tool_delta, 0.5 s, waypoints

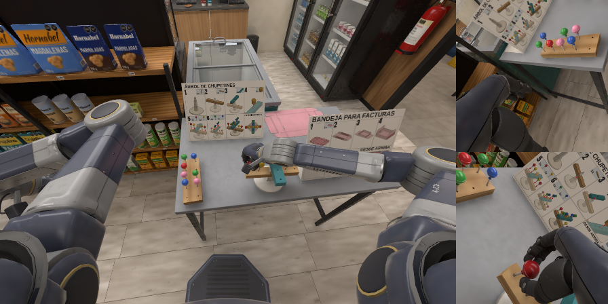R 92 567 372, 4 100 2, -50 0 87, 20, tips 15 29 124, 24 65 125, 6 65 125, -10 41 63, -21 39 57. L -437 499 226, 0 100 -1, -55 -1 -83, 96, tips 15 12 123, 21 -106 124, 4 -106 125, -13 -107 122, -28 -104 102. Base. Head 0 52. Camera 1521, 0 79 61, 100 0 0

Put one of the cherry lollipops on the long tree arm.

R500500500500500500512t500493500i500506499m500507500r500500502l500500502 L500500500500500500500t500500500 B500500500
